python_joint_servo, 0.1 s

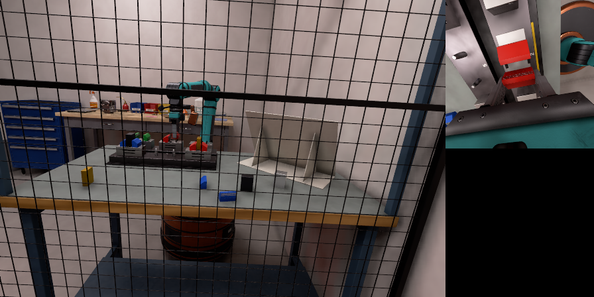R joints 28 -20 114 0 86 -106, 409 -182 114, 0 0 -100, -98 20 0, 56. Base. Camera 1563 -170 346, -95 20 -25, 19 98 6
arm.servo_j([0.482, -0.344, 1.990, 0.001, 1.500, -1.855])
arm.gripper.move(0.056)
base.move(0.000, 0.000, 0.000)

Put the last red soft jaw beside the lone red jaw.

arm.servo_j([0.482, -0.345, 1.994, 0.000, 1.498, -1.855])
arm.gripper.move(0.046)
